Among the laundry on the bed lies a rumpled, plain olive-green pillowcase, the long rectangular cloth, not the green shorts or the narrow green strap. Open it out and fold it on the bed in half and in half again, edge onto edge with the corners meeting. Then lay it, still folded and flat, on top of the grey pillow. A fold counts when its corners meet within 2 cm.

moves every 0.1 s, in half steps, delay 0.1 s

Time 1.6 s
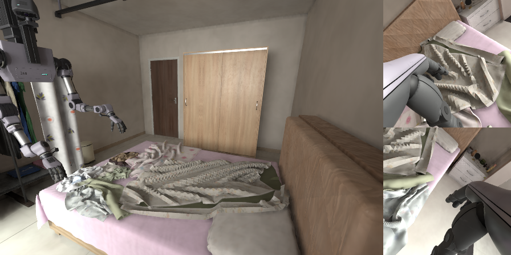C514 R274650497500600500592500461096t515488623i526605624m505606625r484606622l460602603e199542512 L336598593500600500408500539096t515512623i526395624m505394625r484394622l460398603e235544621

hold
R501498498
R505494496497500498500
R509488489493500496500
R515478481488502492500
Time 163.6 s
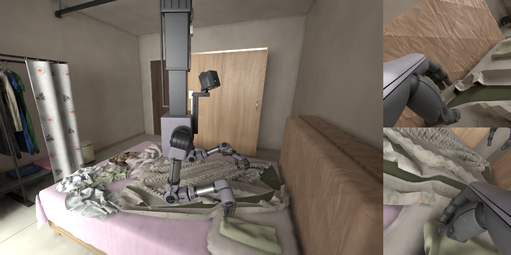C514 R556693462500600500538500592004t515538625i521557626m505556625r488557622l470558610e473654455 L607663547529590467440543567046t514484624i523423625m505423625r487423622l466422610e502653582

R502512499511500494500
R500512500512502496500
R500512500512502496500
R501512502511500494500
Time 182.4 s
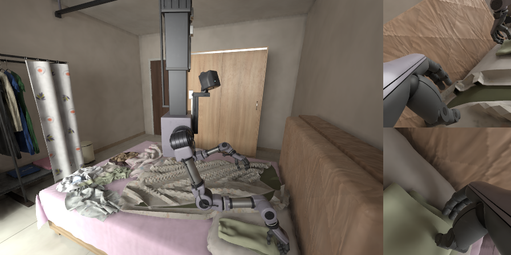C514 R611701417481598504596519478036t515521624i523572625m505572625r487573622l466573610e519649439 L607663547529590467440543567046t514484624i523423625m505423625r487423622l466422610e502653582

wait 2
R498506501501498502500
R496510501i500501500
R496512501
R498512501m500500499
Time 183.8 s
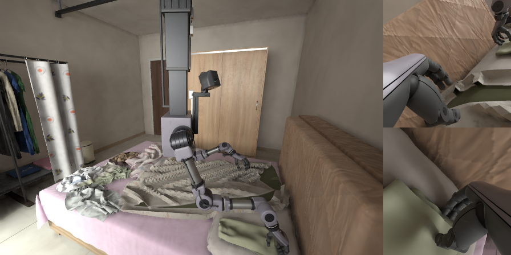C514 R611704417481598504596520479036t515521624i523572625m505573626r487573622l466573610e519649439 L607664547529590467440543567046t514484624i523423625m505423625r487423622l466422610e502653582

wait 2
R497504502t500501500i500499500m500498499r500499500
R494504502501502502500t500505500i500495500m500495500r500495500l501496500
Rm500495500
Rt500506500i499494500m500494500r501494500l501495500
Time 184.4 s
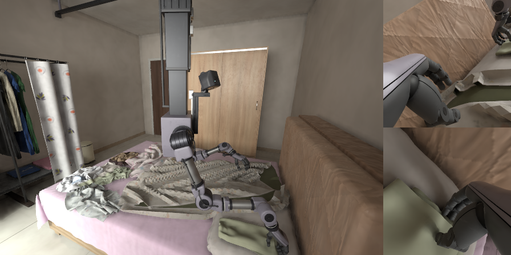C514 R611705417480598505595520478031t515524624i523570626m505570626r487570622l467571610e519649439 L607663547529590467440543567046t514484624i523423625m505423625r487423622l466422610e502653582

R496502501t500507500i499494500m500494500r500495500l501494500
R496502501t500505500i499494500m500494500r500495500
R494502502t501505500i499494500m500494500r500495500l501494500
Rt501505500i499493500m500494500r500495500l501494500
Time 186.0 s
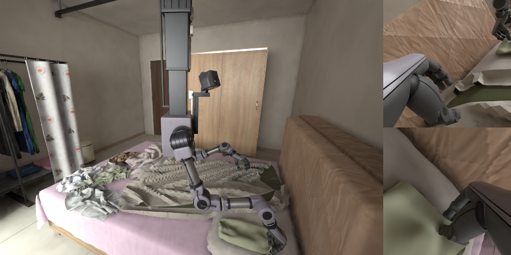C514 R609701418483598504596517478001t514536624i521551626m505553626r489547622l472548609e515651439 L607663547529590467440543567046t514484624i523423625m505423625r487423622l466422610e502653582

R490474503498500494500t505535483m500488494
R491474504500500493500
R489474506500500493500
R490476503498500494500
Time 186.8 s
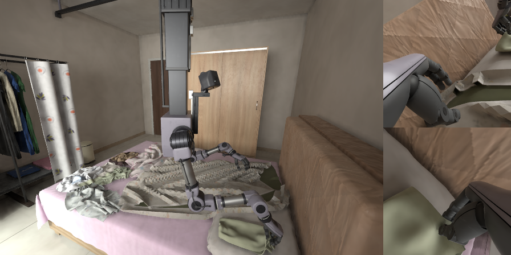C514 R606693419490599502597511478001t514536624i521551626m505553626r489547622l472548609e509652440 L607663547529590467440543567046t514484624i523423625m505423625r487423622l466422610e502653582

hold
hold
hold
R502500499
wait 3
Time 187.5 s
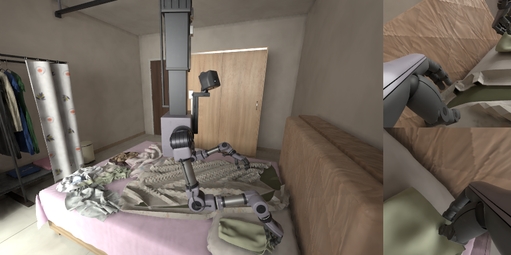C514 R606693419490599503597511478001t514536624i521551626m505553626r489547622l472548609e509652440 L607663547529590467440543567046t514484624i523423625m505423625r487423622l466422610e502653582

R487490502500500497500
R472478506
R460474510500500497500
R454472512499500496500
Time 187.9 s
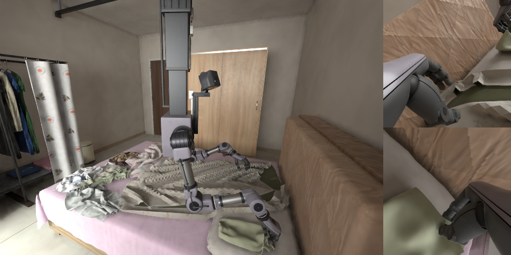C514 R602690419491600503597509478001t514536624i521551626m505553626r489547622l472548609e506653439 L607663547529590467440543567046t514484624i523423625m505423625r487423622l466422610e503653582

R455470513
R455470513499500498500
R458470514499500496500
R455468513499500496500
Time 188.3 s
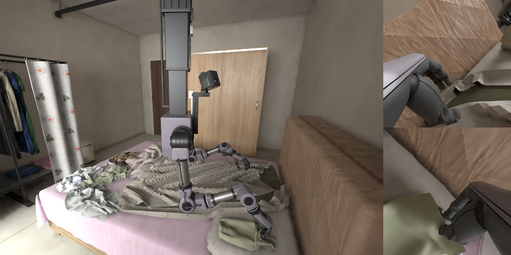C514 R592683422494600501597506477001t514536624i521551626m505553626r489547622l472548609e496655441 L607663547529590467440543567046t514484624i523423625m505423625r487423622l466422610e502653582

R452470513499498496500
R452470513
R454472512500500497500
R457470512499500496500
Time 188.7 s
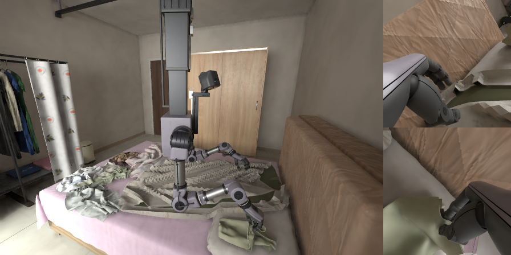C514 R581676425498600501598502478001t514536624i521551626m505553626r489547622l472548609e484655444 L607663547528590467440543567046t514484624i523423625m505423625r487423622l466422610e503653582

R461472511
R467474509499500498500
R482484506
hold
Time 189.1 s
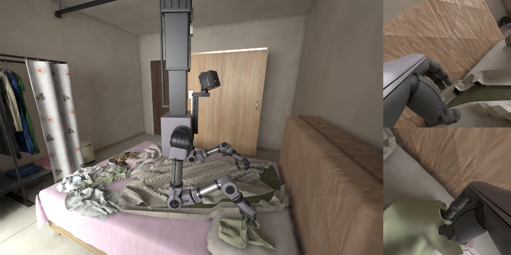C514 R575671427500600500598500478001t514536624i521551626m505553626r489547622l472548609e479655446 L607664547528590467440543567046t514484624i523423625m505423625r487423622l466422610e503653582

R500500500
hold
hold
hold
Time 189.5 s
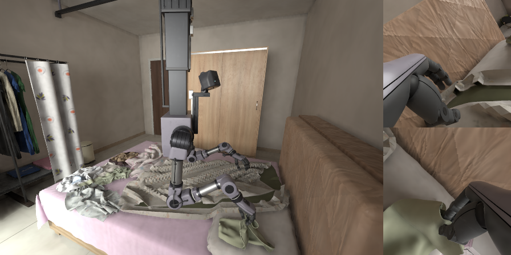C514 R575671427500600500598500478001t514536624i521551626m505553626r489547622l472548609e479655447 L607663547529590467440543567046t514484624i523423625m505423625r487423622l466422610e502653582

hold
hold
hold
hold
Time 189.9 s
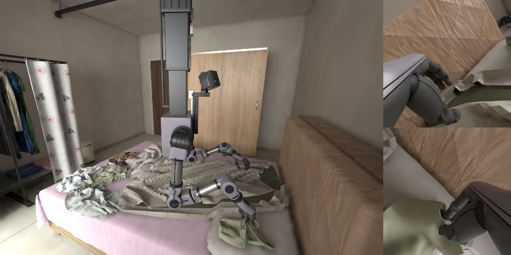C514 R575671427500600500598500478001t514536624i521551626m505553626r489547622l472548609e479655447 L607663547529590467440543567046t514484624i523423625m505423625r487423622l466422610e502653582

R518508497501500502500
R535518494502500503500
R547524493501500504500
R551526495502500506500
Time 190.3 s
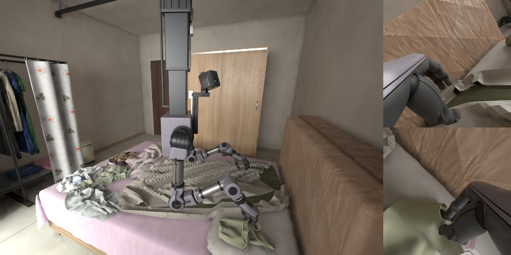C514 R579674426498600501597502478001t514536624i521551626m505553626r489547622l472548609e482655446 L607664547529590467440543567046t514484624i523423625m505423625r487423622l466422610e502653582

R550528497502500506500
R551528495501500504500
R551528492501500504500
R550530490502500506500
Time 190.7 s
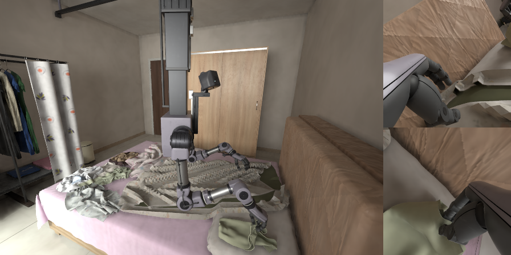C514 R590680425494600502597507478001t514536624i521551626m505553626r489547622l472548609e493655445 L607664547529590467440543567046t514484624i523423625m505423625r487423622l466422610e502653582

R548532491500500507500
R548536491500500507500
R544538492503500508500
R541540492502500509500
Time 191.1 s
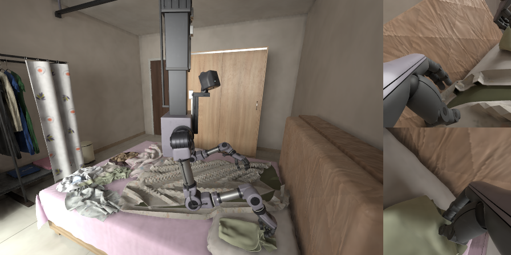C514 R601687424488599503597513478001t514536624i521551626m505553626r489547622l472548609e504654443 L607663547529590467440543567046t514484624i523423625m505423625r487423622l466422610e502653582

R540542490502500509500
R538540491502500509500
R533536491500500507500
R527526493501500504500
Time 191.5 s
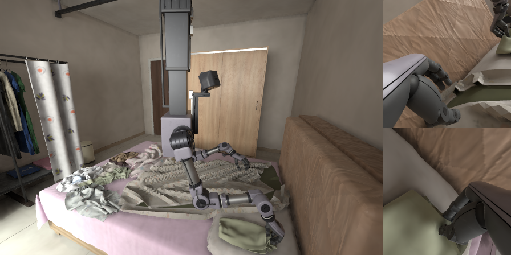C514 R609696422480598505596520478001t514536624i521551626m505552626r489547622l472548609e515651442 L607663547529590467440543567046t514484624i523423625m505423625r487423622l466422610e502653582

R515514496t504527489i499486494m500492496r500503500l499503501
R506504498t502512496i500498498m500501498r499507500l498507501
Rt501500500i501508500m500506499r499507499l498510500
Rt501498500i501510500m500506499r499507500
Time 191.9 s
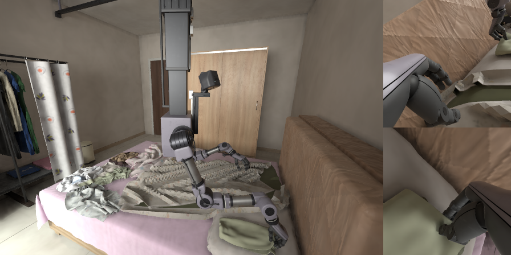C514 R612699421479598505595522479002t514537624i521553626m505555626r489552622l471553610e520649441 L607664547529590467440543567046t514484624i523423625m505423625r487423622l466422610e502653582

Ri501507499m500505499r499507500l499505500
Ri500502499m500502500l499503500
Ri500499500
Rt500498500i500501500m500501500r500503500l499503500
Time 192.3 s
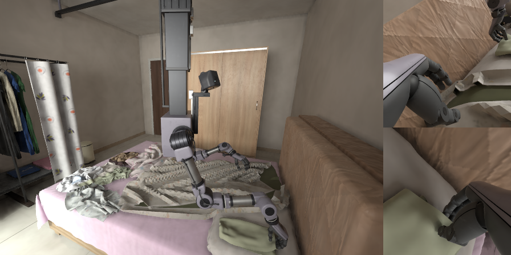C514 R612699421479598505595521479011t515534624i522561625m505560625r488560621l469560609e520649441 L607663547529590467440543567046t514484624i523423625m505423625r487423622l466422610e502653582

Rt500495500i500504500m500504500r500505500l499505500
hold
hold
Rm500501500l500501500
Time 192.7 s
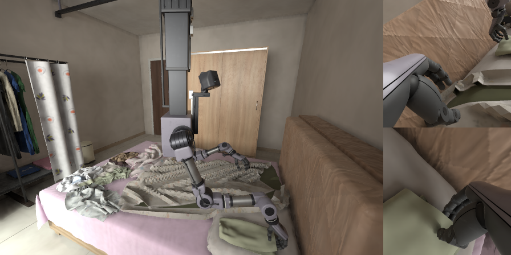C514 R612699421479598505595521479019t515530624i522564625m505564625r488564621l468565609e520649441 L607663547529590467440543567046t514484624i523423625m505423625r487423622l466422610e502653582

Rt500496500i500504500m500504500r500504500l499504500
Rt500495500i500505500m500505500r500505500l499505500
hold
hold
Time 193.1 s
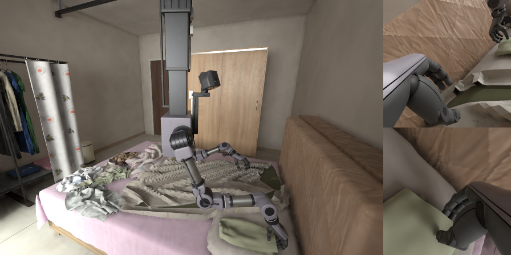C514 R612699421479598505595521479029t515525624i522569625m505569625r487569622l467570609e520649441 L607663547529590467440543567046t514484624i523423625m505423625r487423622l466422610e502653582

Rt500499500
Rt500498500i500501500m500501500r500501500l500501500
Rt500495500i500505500m500505500r500505500l499505500
Rt500495500
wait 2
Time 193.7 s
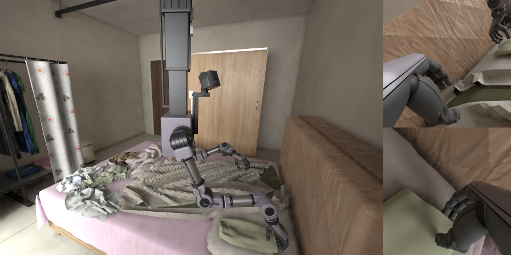C514 R612699421479598505595521479037t515521624i523573625m505573625r487574622l466574609e520649441 L607663547529590467440543567046t514484624i523423625m505423625r487423622l466422610e502653582

hold
R500498500
R498482501499500496500
R498464501497500490500
R492454496495498484500
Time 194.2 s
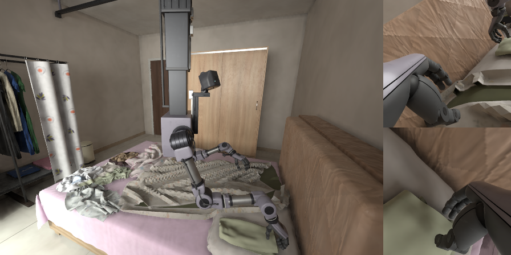C514 R612696421482598505596519478039t515520624i523574625m505574625r487574622l466575609e519649441 L607663547529590467440543567046t514484624i523423625m505423625r487423622l466422610e502653582

R484450489496496481500
R472458476498488481500
R464470465498480481500
R459476455498478481500
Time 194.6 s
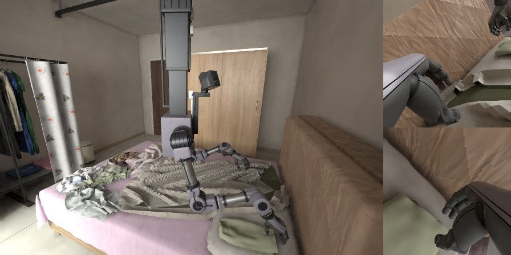C514 R608686417495600501599505484039t515520624i523574625m505574625r487574622l466575609e510652438 L607663547529590467440543567046t514484624i523423625m505423625r487423622l466422610e502653582

R458478454500478483500
R462482459501478484500
R465486463499480486500
R479492478
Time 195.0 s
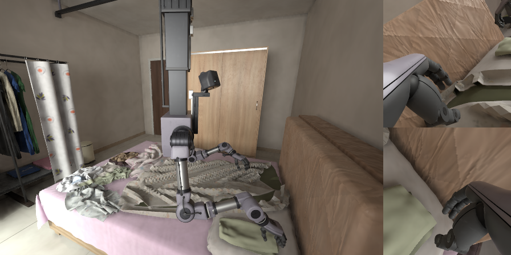C514 R600682408508600500600492501039t515520624i523574625m505574625r487574622l466575609e495650420 L607663547528590467440543567046t514484624i523423625m505423625r487423622l466422610e503653582

R494498492500496497500
hold
hold
hold
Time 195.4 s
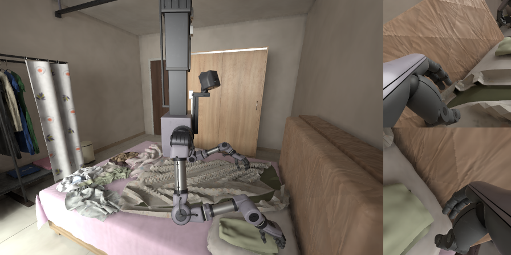C514 R599681407510599501599490504039t515520624i523574625m505574625r487574622l466575609e490648414 L607663547529590467440543567046t514484624i523423625m505423625r487423622l466422610e502653582

B499494496
B497484489
B494472481
B491461474
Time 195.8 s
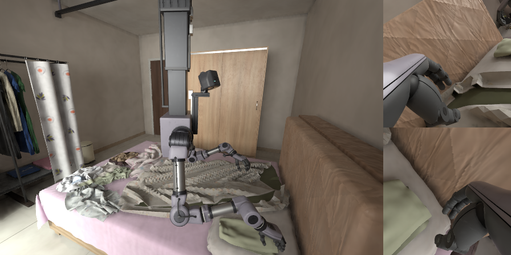C514 R596682401510599501599490502039t515520624i523574625m505574625r487574622l466575609e488648411 L607663541528590467441543569046t514484624i523423625m505423625r487423622l466422610e503653579

B488451468
B487445464
B486439460
B485437458
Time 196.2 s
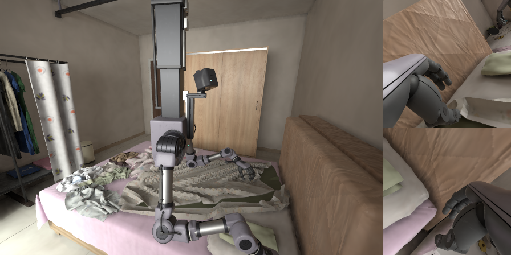C514 R578681368510599499599490492039t515520624i523574625m505574625r487574622l466575609e473648391 L603663506524590464448543574046t514484624i523423625m505423625r487423622l466422610e503653558

B484436457
B484437458
B486441461
B487446463
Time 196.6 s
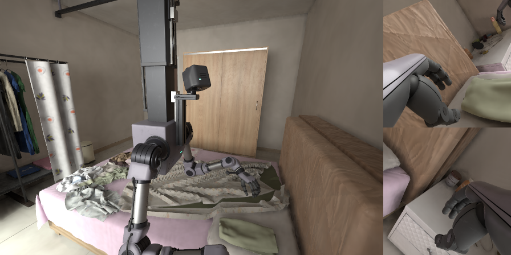C514 R550681329510599498597490480039t515520624i523574625m505574625r487574622l466575609e450648366 L593664463520590461458543580046t514484624i523423625m505423625r487423622l466422610e501653527

B489455469
B492464476
B495474483
B497486490
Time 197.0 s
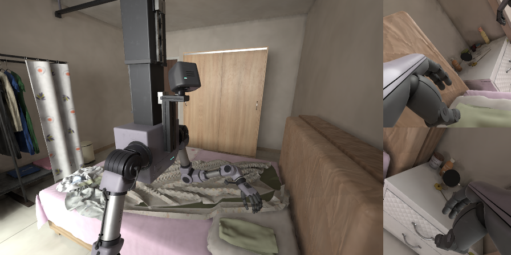C514 R529681305510599497595490471039t515520624i523574625m505574625r487574622l466575609e431648350 L583664435516590460465543583046t514484624i523423625m505423625r487423622l466422610e497653505

hold
hold
hold
hold
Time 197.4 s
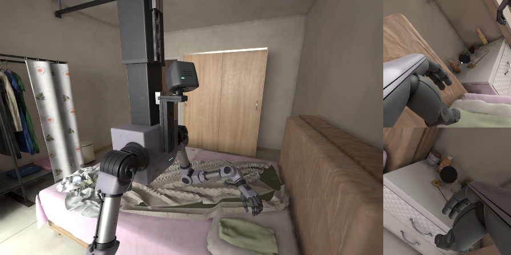C514 R527682304510599497595490470039t515520624i523574625m505574625r487574622l466575609e427648347 L582663433516590460466543584046t514484624i523423625m505423625r487423622l466422610e496653501

hold
hold
hold
R501500503
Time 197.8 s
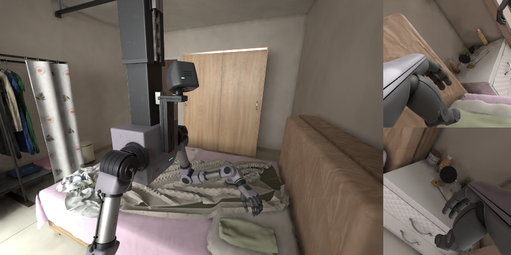C514 R527681303510599497595490470039t515520624i523574625m505574625r487574622l466575609e427648347 L582664432516590460466543584046t514484624i523423625m505423625r487423622l466422610e496653502

hold
hold
R511502519501492496500 L517510504506490506500t501500500
R524506540499484490500 L532522509511480512500t501499500m500501500
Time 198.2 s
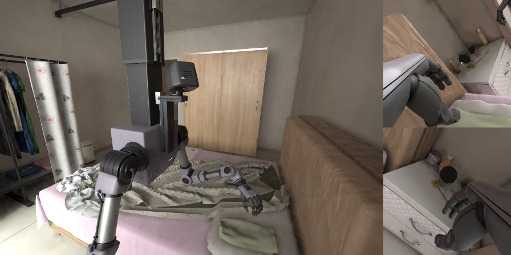C514 R527681304510599497595490471039t515520624i523574625m505574625r487574622l466575609e427648347 L582664433516590460465543583046t515484624i523423625m505423625r487423622l466422610e496653501

R531508552500478486500 L543526512513474513500t500499500
R531508554502476487500 L546526514516472513500t500499500i500501500r500501500
R531510554502476487500 L546528514516472515500l500501500
R532510553500476486500 L547528512516472516500t500499500m500501500l500499500
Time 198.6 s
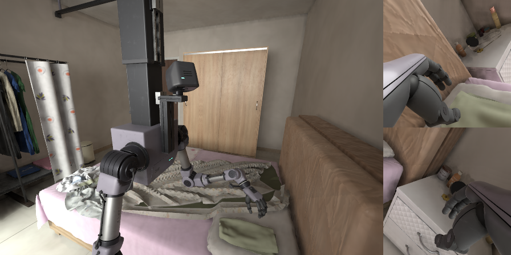C514 R533683315519598500597481486039t515520624i523574625m505574625r487574622l466575609e429650353 L591670436512595472446530579045t515483624i523424625m505423625r487423622l466422610e499653494

R536510555501476484500 L549528513517470514500l500501500
R534506554503478485500 L544528513516470513500i500501500r500501500l500499500
R533508555502476487500 L544530513514472514500l500501500
R533508555502476487500 L545532515516472516500t500499500m500501500l500499500
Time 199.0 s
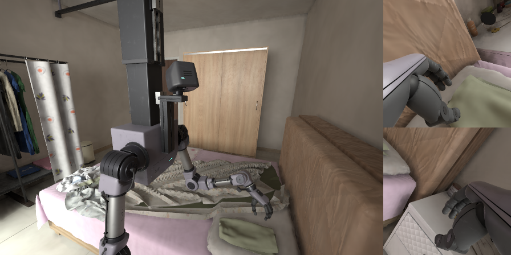C514 R542685328531595505595469506039t515520624i523574625m505574625r487574622l466575609e434653361 L602677439504599486426513566043t515482624i523425625m505424625r487424622l466422610e507651483

R533508555502476487500 L549530516517472514500l500502500
R532506553502476487500 L551528514517470514500r500501500l500499500
R532508550501476484500 L551528514517470514500l500502500
R533508551501476484500 L551530514517472514500t500499500i500501500l500499500
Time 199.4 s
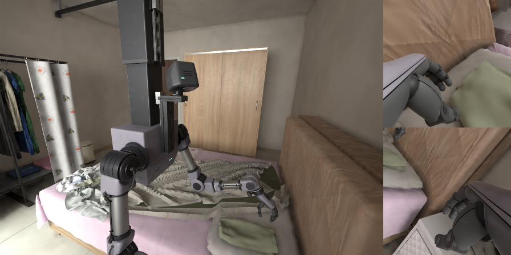C514 R548686339538592511590461520039t515520624i523574625m505574625r487574622l466575609e438654365 L611683443496600496414498551042t515482624i523425625m505425625r487425622l466423610e514648477

R531508552502478487500 L546528514516474513500t500496500m500501500l500502499
R528504548502480489500 L542526513512476511500t500499500
R516502527502488494500 L523516508508486506500
hold
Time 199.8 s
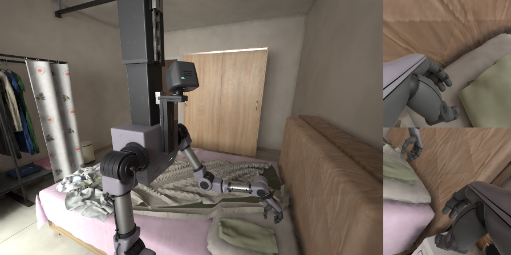C514 R555687349544588518582453533039t515520624i523574625m505574625r487574622l466575609e443654368 L620689446486599504407485534039t515480624i523426625m505426625r487425622l466425609e525642471

Lt500501500
L497500501500500500500
hold
L504498501
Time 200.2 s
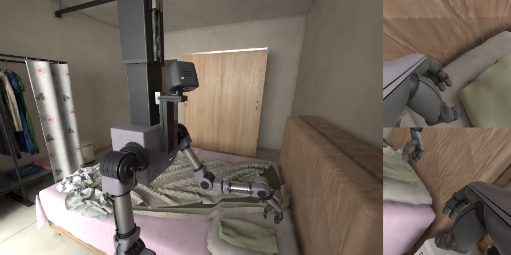C514 R555688349544588518581452533039t515520624i523574625m505574625r487574622l466575609e444654368 L619689446486599505407485533040t515481624i523426625m505426625r487425622l466425609e525641470

hold
L499508497
L499520494499500497500
L499530490t500499500i500501500r500501500l500501500
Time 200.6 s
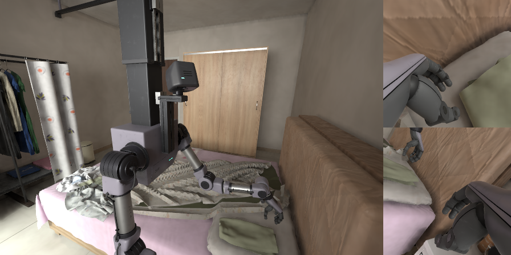C514 R555688349544588518581452533039t515520624i523574625m505574625r487574622l466575609e444654368 L620690446486599505407485533040t515481624i523426625m505426625r487425622l466425609e526641470

L499534490499500497500
L502532489498500496500t500498500m500501500
L501530491t500499500
L500520493499500497500
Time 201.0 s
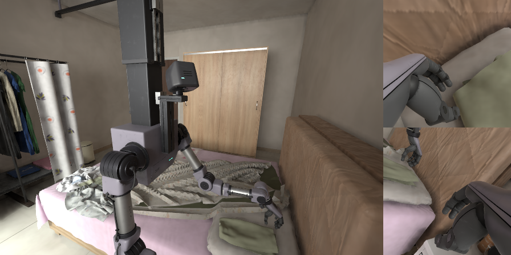C514 R555688349544588518581452533039t515520624i523574625m505574625r487574622l466575609e444654368 L620697444488599504407488534038t515480624i523427625m505427625r487426622l466426609e525641469

hold
hold
hold
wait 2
L500504500
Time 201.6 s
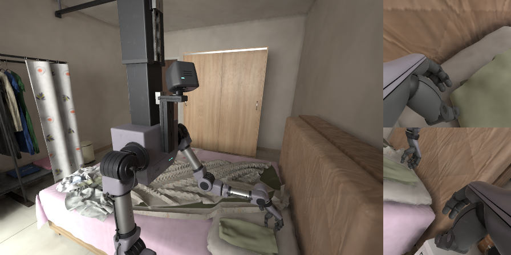C514 R555688349544588518581452533039t515520624i523574625m505574625r487574622l466575609e444654368 L620699443489599504407488534038t515479624i523427625m505427625r487426622l466426609e525642468

L502508501
L502510501
L502510501
L502510501
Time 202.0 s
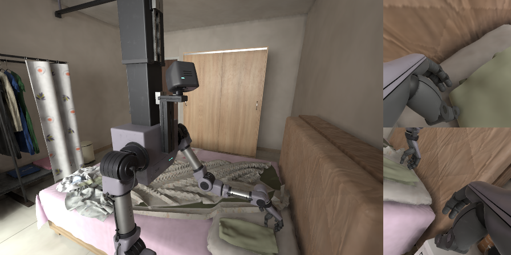C514 R555688349544588518581452533039t515520624i523574625m505574625r487574622l466575609e444654368 L620700443489599504407488534038t515479624i523427625m505427625r487426622l466426609e525641468

L500512500
L501512498
L501510498499500502500
L500510500
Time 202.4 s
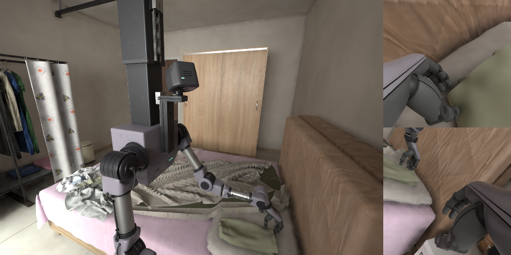C514 R555688349544588518581452533039t515520624i523574625m505574625r487574622l466575609e444654368 L621703443489599504407488534038t515479624i523427625m505427625r487426622l466426609e525641468

L499512502
L499512502
L500512500
L501510498
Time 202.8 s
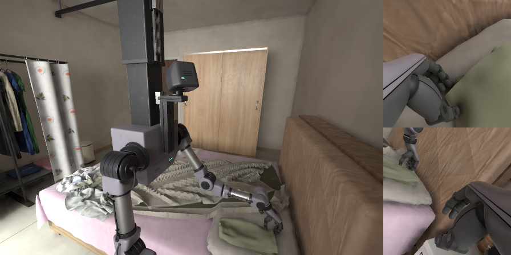C514 R555688349544588518581452533039t515520624i523574625m505574625r487574622l466575609e444654368 L620705443488599504407488534037t515479624i523427625m505427625r487426622l466426609e526641468

L500514500m500499500
L500500500m500498501
L497498501i500497501m500496501
hold
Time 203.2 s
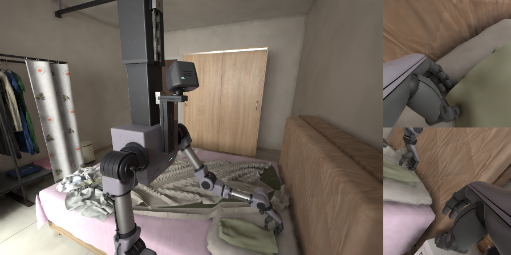C514 R555688349544588518581452533039t515520624i523574625m505574625r487574622l466575609e444654368 L621705443489599503407488534037t515480624i523428625m505428625r487426622l466426609e527640468

hold
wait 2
L493502503502500501500t500499500i500500501r500501500l500502500
L489500505t500496500i500504500m500503500r500505500l501505500
L488502504t500495500i499506500m500505500r500506500l501506500
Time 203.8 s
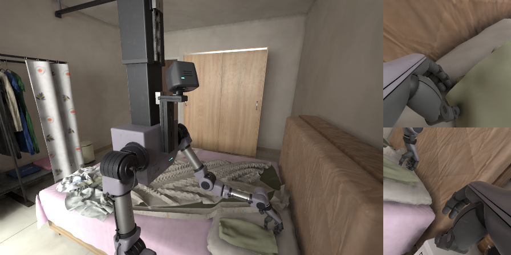C514 R555687349544588518581452533039t515520624i523574625m505574625r487574622l466575609e444654368 L621705443489599504407488534038t515479624i523426626m505426625r487427622l466427609e526641468

L487502506t500494500i499509499m500506500r501506500l501506500
L487502506t500493500m500507500r501506500l501505500
L487500506t500496500i499507500r501506500l501504500
L488500504t500496500i500505500m500505500r501506500l501504500
